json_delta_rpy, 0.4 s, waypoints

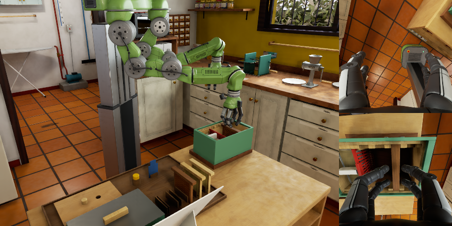R 579 -7 164, 0 0 -100, 52 85 0, 26, tips 18 -21 147, 18 21 146, -18 21 146, -18 -21 146. L 395 355 256, 0 0 -100, 0 -100 0, 126, tips 18 74 147, 18 -74 147, -18 -74 147, -18 74 147. Base. Camera 787 -1255 725, -38 85 -38, 92 40 -1

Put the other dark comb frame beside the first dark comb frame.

{"right": {"position": {"x": -6.2, "y": -33.8, "z": 27.6}, "rotation": {"roll": -0.1, "pitch": 0.2, "yaw": 0.0}, "thumb": {"thumb_x": 0.0, "thumb_y": -0.1, "thumb_z": 0.0}, "index": {"index_x": 0.0, "index_y": -0.2, "index_z": 0.0}, "middle": {"middle_x": 0.0, "middle_y": -0.1, "middle_z": 0.0}, "ring": {"ring_x": 0.0, "ring_y": 0.6, "ring_z": -0.1}}, "left": {"position": {"x": 0.1, "y": 0.1, "z": -0.1}}, "base": {"forward": -0.2, "left": 0.0, "turn_left": 0.0}}
